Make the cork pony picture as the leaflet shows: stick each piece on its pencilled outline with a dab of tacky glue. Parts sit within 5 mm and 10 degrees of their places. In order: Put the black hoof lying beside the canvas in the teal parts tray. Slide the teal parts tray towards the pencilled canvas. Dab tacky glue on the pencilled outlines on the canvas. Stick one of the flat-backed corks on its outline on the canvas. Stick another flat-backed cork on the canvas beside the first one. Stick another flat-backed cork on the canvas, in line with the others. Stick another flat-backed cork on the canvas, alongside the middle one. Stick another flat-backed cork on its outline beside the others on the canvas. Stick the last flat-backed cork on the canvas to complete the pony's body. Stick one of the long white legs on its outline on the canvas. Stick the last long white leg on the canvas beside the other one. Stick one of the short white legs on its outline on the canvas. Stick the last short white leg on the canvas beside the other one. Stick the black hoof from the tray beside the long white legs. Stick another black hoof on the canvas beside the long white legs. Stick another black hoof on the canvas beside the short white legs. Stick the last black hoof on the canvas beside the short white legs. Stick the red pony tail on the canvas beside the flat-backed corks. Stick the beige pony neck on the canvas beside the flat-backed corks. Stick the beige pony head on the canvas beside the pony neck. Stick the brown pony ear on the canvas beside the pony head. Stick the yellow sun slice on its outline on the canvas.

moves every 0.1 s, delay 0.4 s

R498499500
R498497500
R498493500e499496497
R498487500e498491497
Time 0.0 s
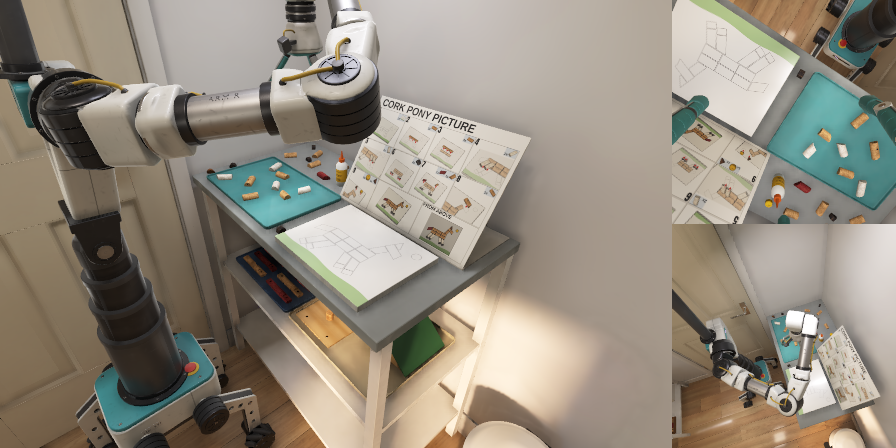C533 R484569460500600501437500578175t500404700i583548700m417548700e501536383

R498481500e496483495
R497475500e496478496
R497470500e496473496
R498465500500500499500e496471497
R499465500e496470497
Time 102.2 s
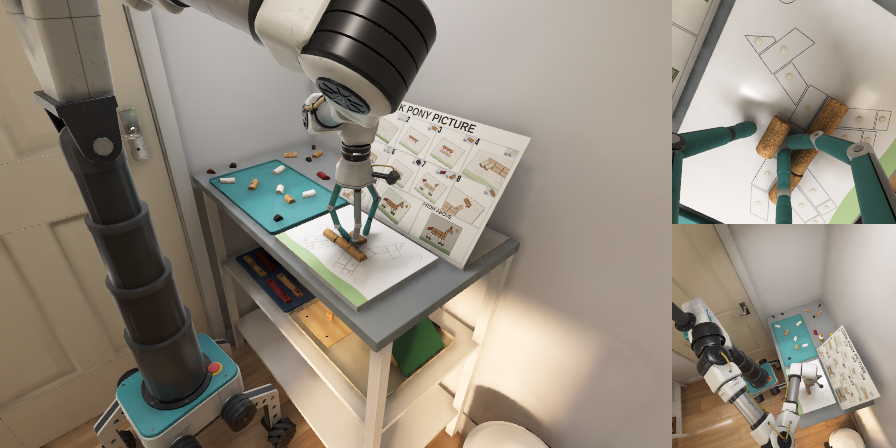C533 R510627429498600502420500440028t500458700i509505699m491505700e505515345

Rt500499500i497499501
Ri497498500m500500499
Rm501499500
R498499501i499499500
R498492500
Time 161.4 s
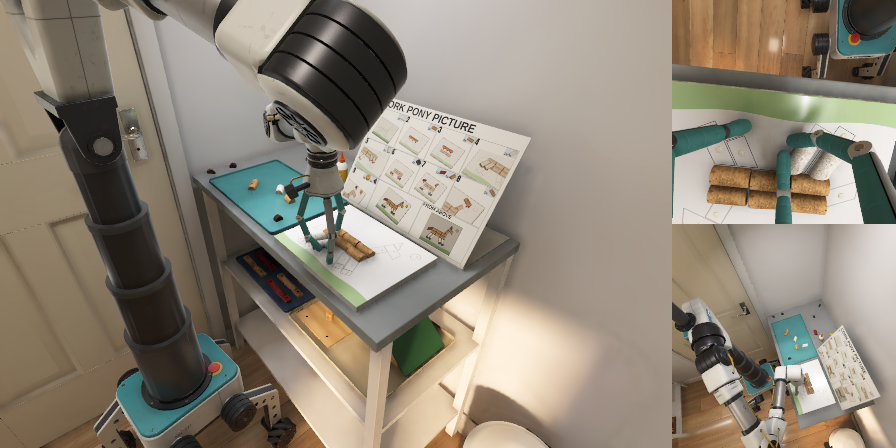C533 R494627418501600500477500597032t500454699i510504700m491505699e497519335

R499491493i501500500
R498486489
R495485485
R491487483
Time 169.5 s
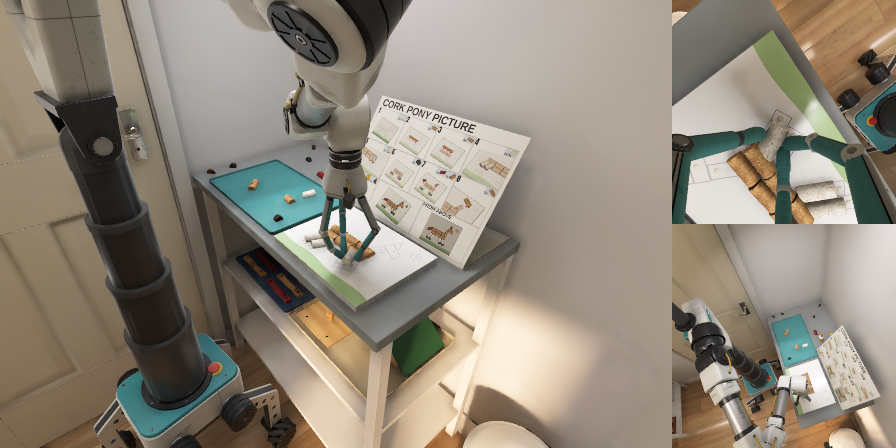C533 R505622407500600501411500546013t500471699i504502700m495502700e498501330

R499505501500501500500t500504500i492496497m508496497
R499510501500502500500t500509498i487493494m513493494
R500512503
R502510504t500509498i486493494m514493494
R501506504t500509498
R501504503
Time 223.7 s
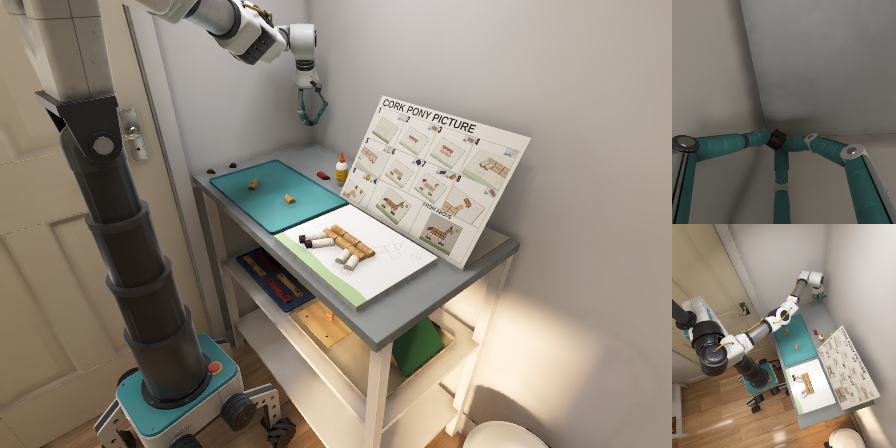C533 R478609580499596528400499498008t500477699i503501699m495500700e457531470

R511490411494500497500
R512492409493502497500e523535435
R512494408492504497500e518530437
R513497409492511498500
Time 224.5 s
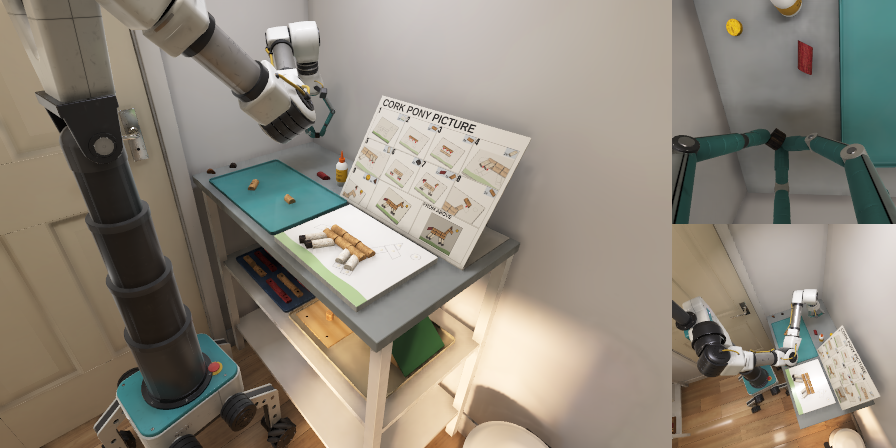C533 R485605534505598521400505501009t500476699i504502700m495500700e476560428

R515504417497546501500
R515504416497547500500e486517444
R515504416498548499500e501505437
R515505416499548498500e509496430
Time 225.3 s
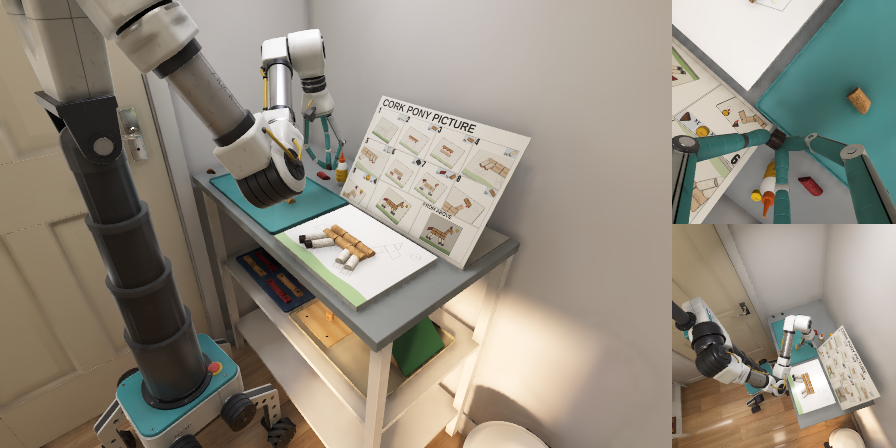C533 R497607478515599506433506574009t500477699i504502700m495500700e472572390

R509511418502546493500e494478423
R507512418503544493500
R502514419503541493500
R496514424503533494500
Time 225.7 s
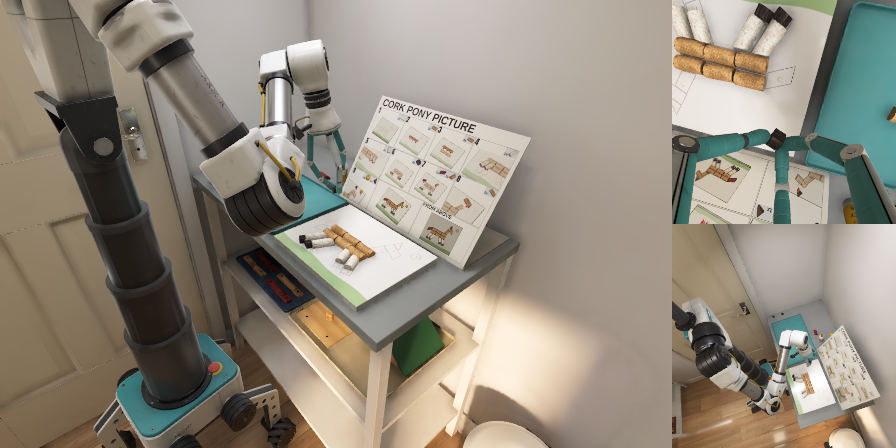C533 R501610451520598498478506597009t500477699i504502700m495500700e471570366

R491514431502525495500
R488513443501515497500
R487513456500509498500
R489513471
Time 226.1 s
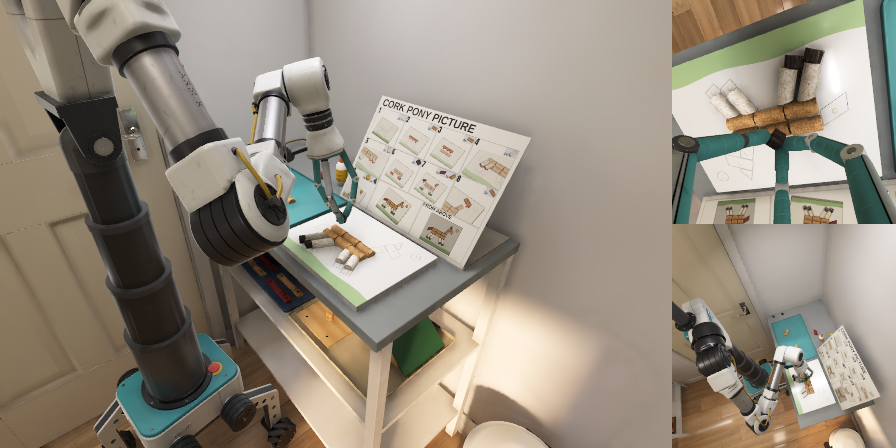C533 R503614424524597491526503597009t500477699i504502700m495500700e463564343

R493512484
R496509494
hold
hold
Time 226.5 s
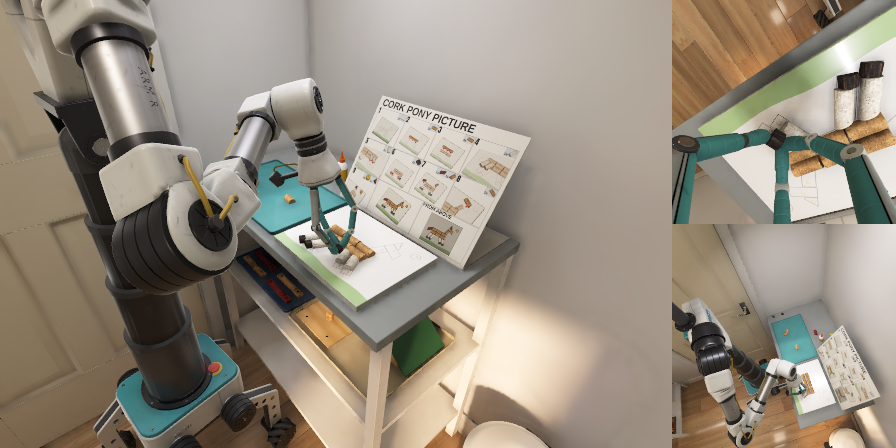C533 R501618408525596488542500591009t500477699i504502700m495500700e455559331

hold
R499499500
hold
R500503501t500505499i491495496m511497496
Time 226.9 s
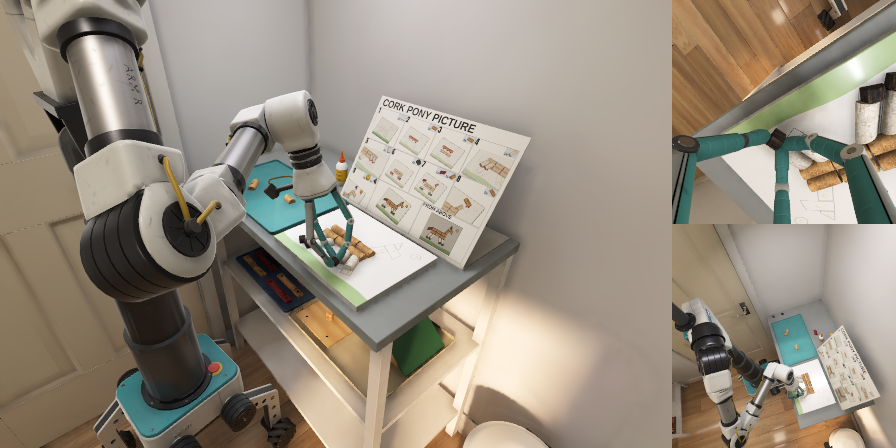C533 R499622403526596488543500590009t500477699i504502700m495500700e452558328

R500511502i490495496m512496496
R501516502t500506499
R500515502501499500500
R500510501m512496495
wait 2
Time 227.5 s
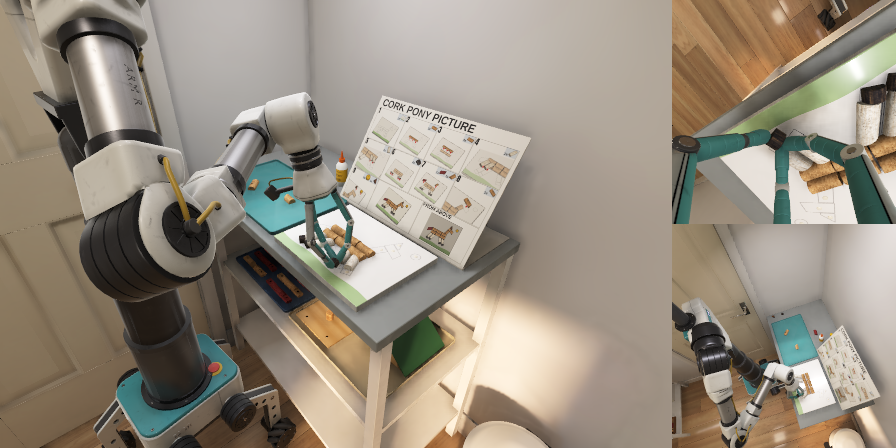C533 R499623403526596488543500590008t500477699i504502700m495500700e452558328

Rt500506498i488494495m513495494
Rt500508498i487493495m514494494
Ri486493494m516494493
Rt500495500i502502500m499503499
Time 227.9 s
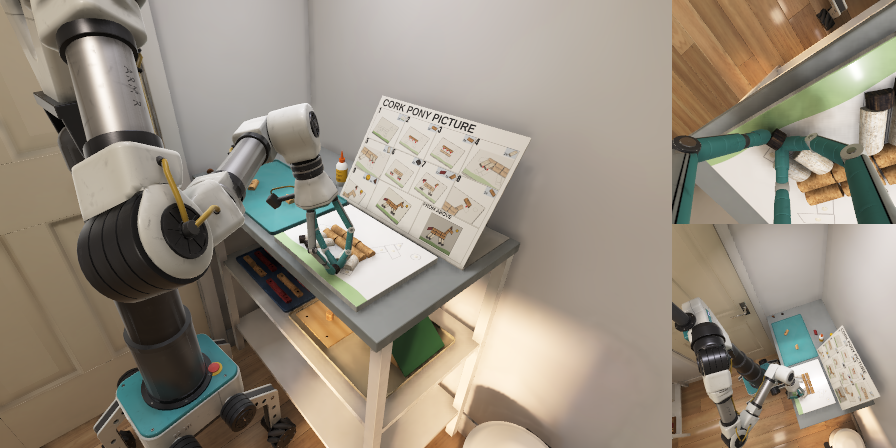C533 R500627404526596488543499590008t500477699i504502700m495500700e451558328

Rt500496500
Rt500496500
Rt500495500i503502501m501502500
Rt500495500i504504502
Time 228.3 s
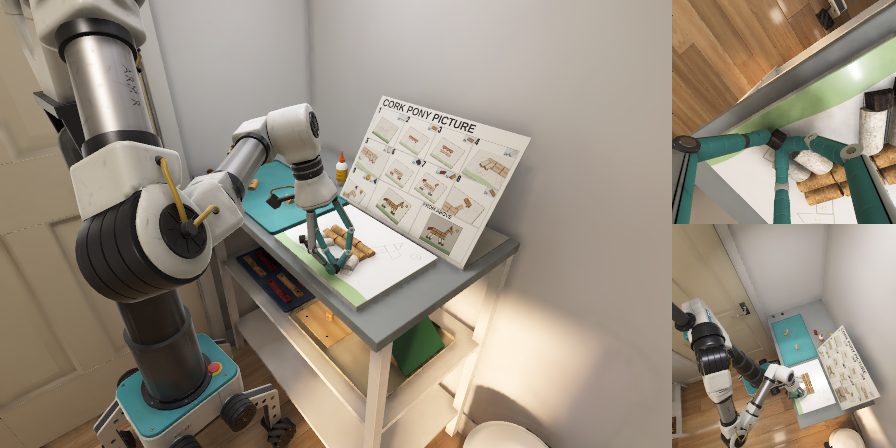C533 R500627404526596489543499590009t500476699i504501699m495500700e451558328

R499500501t500495500i505505502
Rt500495500
Rt500496500
hold
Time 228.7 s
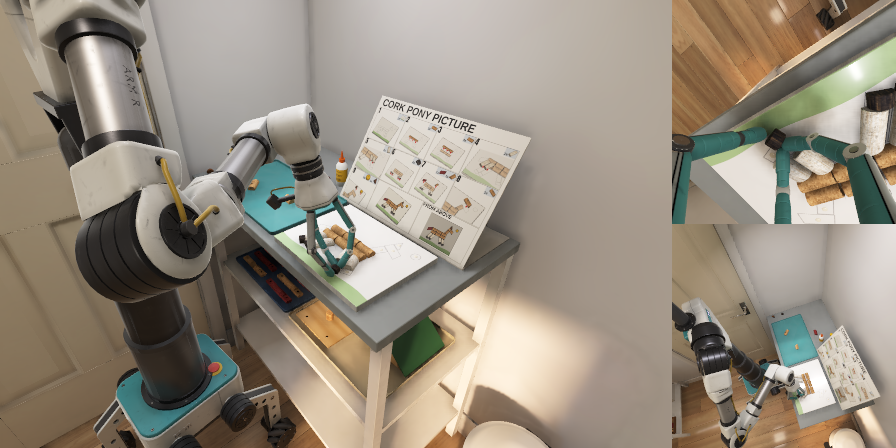C533 R500627404526596489543499590015t500470699i504502699m493503700e451558328

Ri504504502
Ri504503502
Ri503503502
hold
Ri503502502
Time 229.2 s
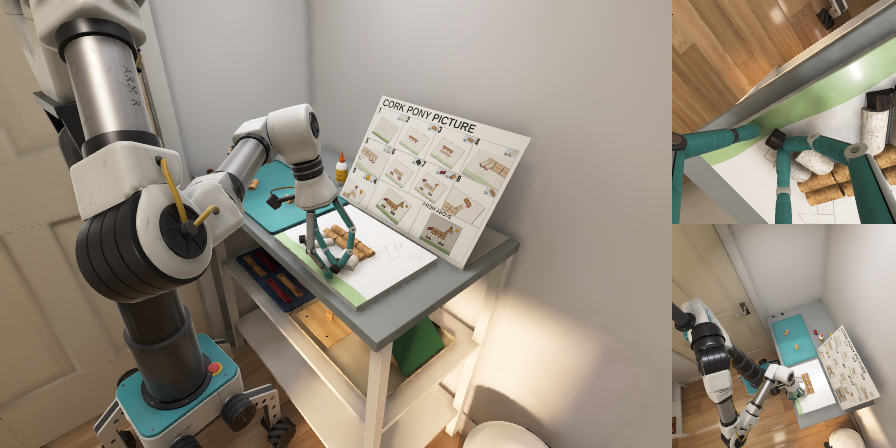C533 R500627404526596489543499590019t500464699i504503699m493503700e451558328

hold
R499494501i505503503
R499483500i506504504
R499478496501501502500i506504503
R497480490503503506500t500499500i501500500
R495487483506505511500i497498498
R494493480507505513500t500498501i496497498
R493497478508506515500
R493500478508506515500t500499500i498499499
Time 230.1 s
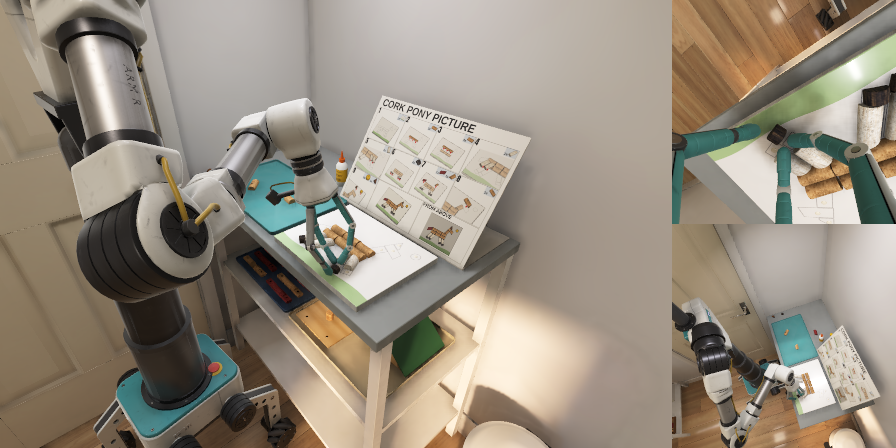C533 R500624404525596489543499590023t500464699i510506702m494503700e451557327

R494506482506505513500
R496514489504503508500
R499517498
R501514505
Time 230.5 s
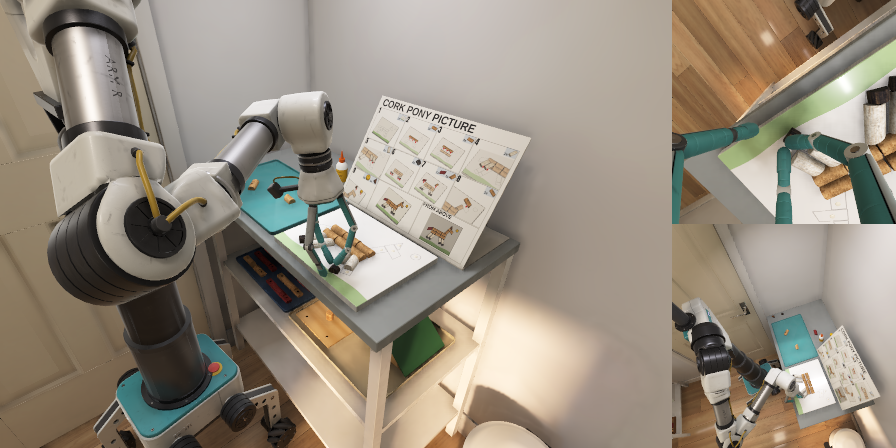C533 R498621398512599495547499588022t500462700i507504700m494503700e448553322

R503507509
R504502512
R505500513
R505499515
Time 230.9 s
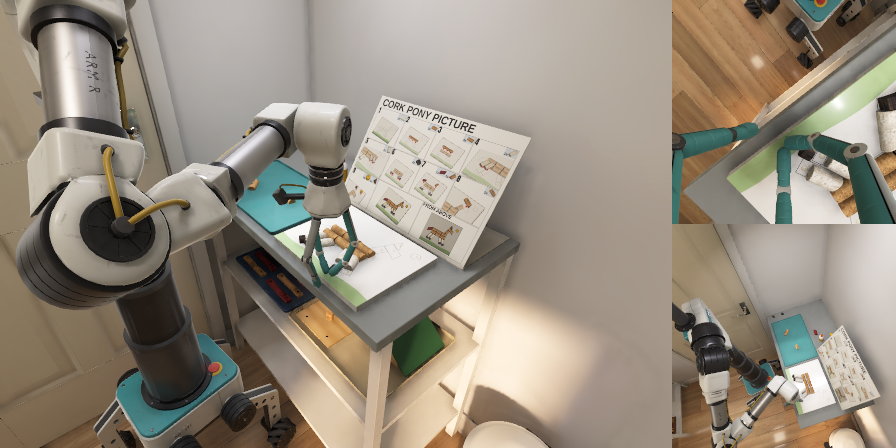C533 R496625394501600500551500586021t500462699i506503700m494503700e444552320

R504499514
R503499511
R502499508
R501499505
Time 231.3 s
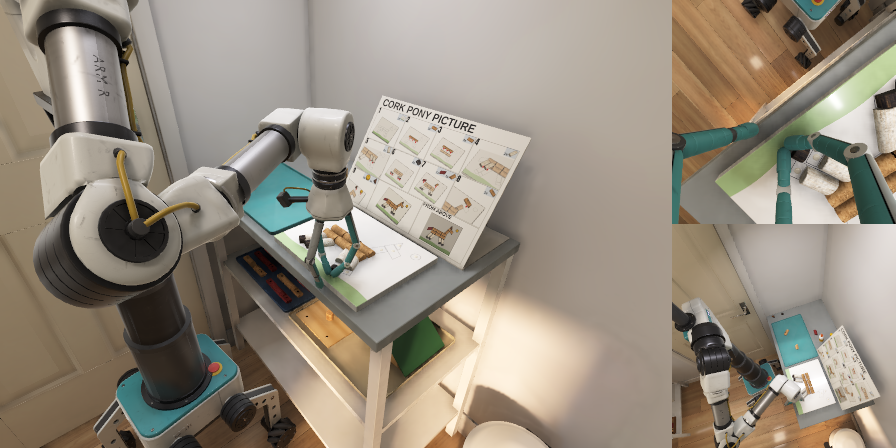C533 R497627397501600500552500586021t500462699i506503700m494503700e447554322

R500499504
hold
R499499500
R497499497
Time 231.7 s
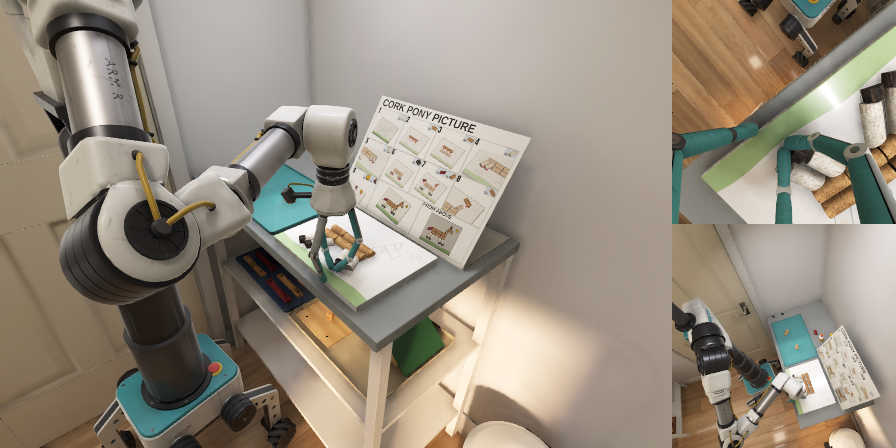C533 R498627401501600500551500586021t500462699i506503700m494503700e449555324

R495496493
R492489492
R488485491
R483483493
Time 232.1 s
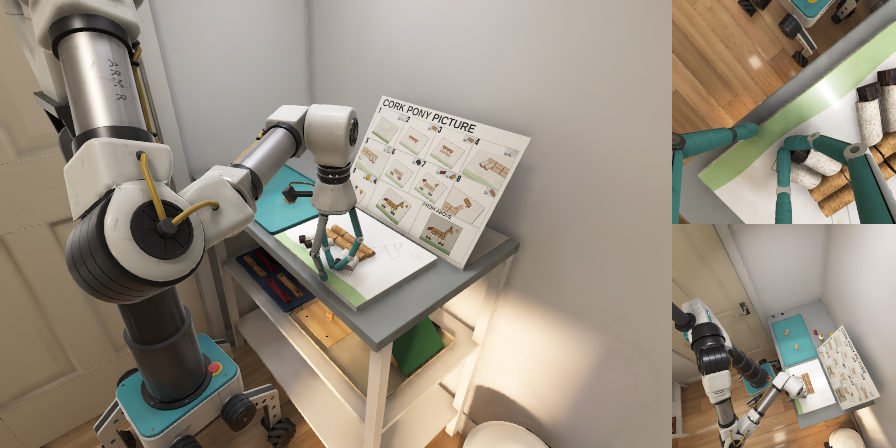C533 R499627401501600500551500586021t500462699i506503700m494503700e450556325

R482487494
hold
hold
hold
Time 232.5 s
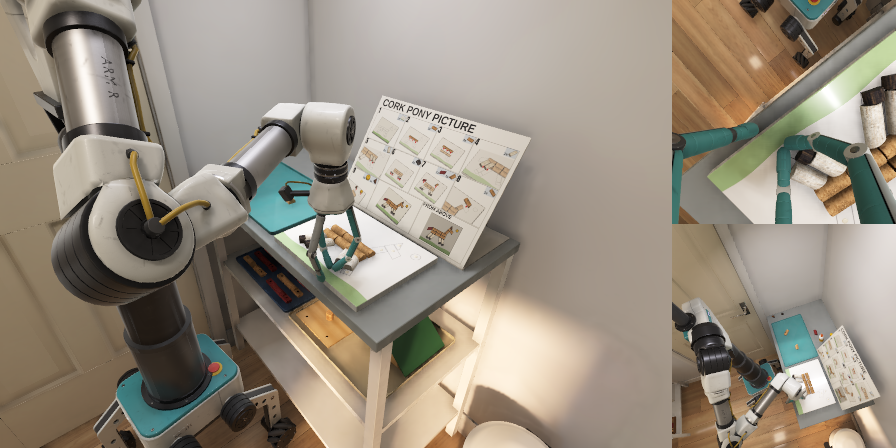C533 R497624399501600500551499586021t500462699i506503700m494503700e448554323

hold
hold
hold
R499500502
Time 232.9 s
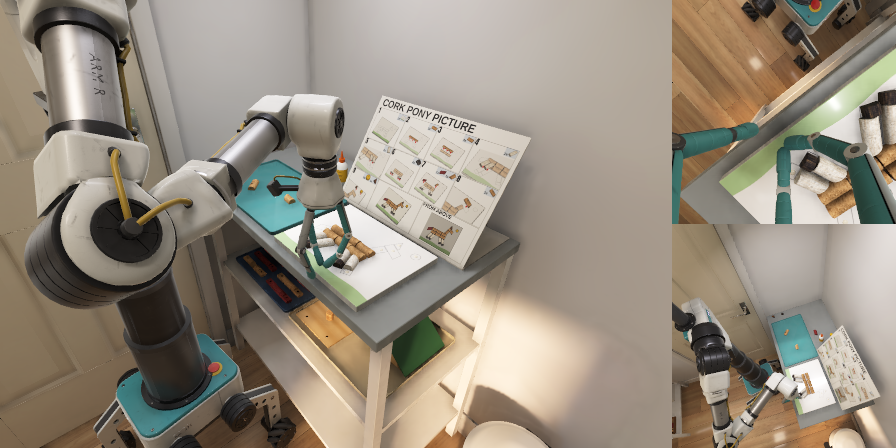C533 R493621397501600500552499586021t500462699i506503700m494503700e445553320

hold
hold
hold
hold
R497499506
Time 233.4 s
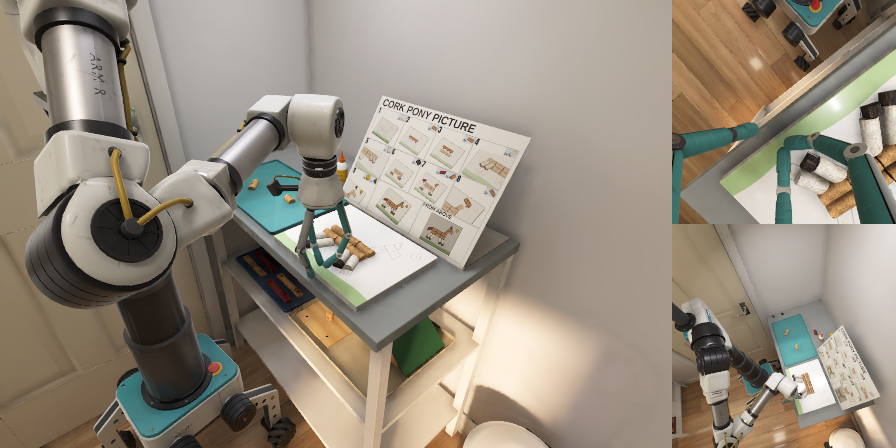C533 R493621397501600500551500586021t500462699i506503700m494503700e445553320

R495499513500499500500
R490499525500497500500
R485498536500494500500
R479498551500486500500e523519529
R473498562500477501500
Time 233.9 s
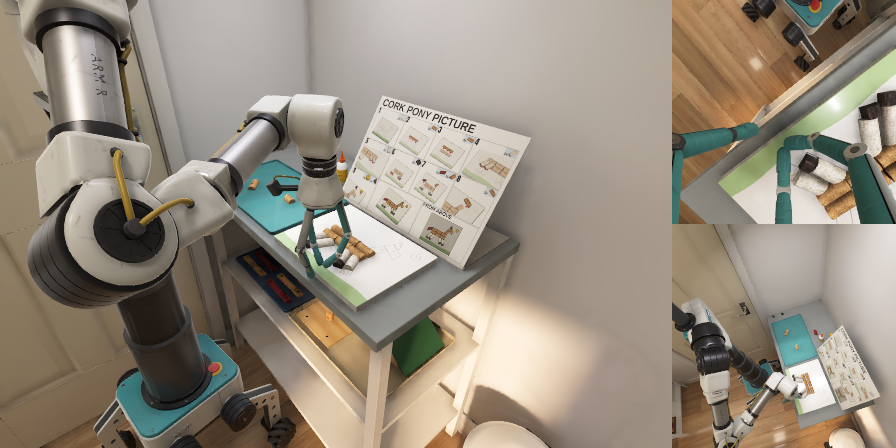C533 R492622398501600500551500586021t500462699i506503700m494503700e445553321

R469498570501465501500
R467498572501456502500
R465497571502449502500
R464497569502446502500e536514555
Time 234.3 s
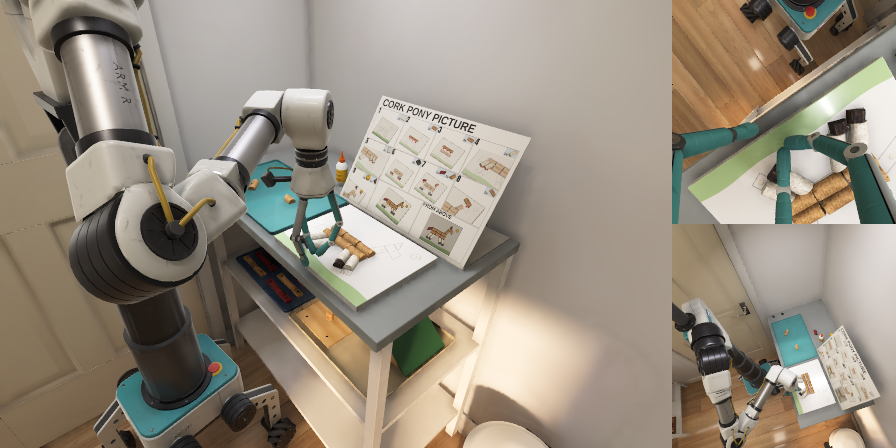C533 R487621412501600500540500591021t500462699i506503700m494503700e452559330

R463497567503444502500e531513557
R462497566503443502500e527512559
R462497565503443502500e524509561
R461496566503443502500e530501564
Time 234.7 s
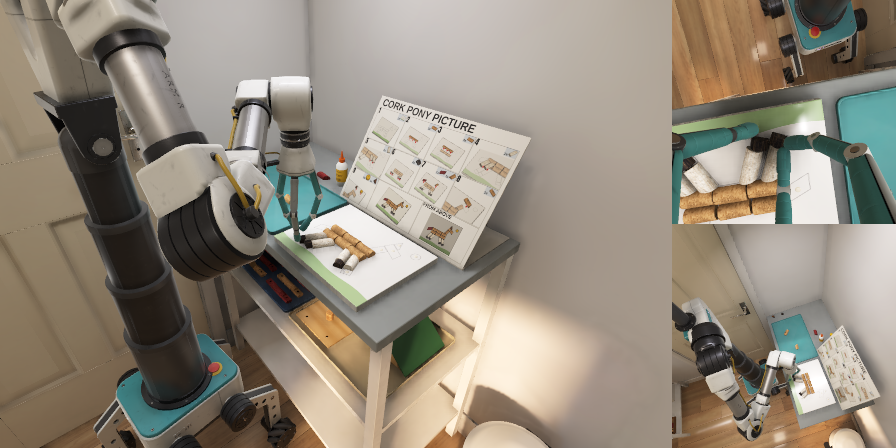C533 R478621432499600500498500600021t500462699i506503700m494503700e463563342

R460496565504443502500e532494566
R460496565504443501500e529492567
R460497564505443501500
R460497563505444501500
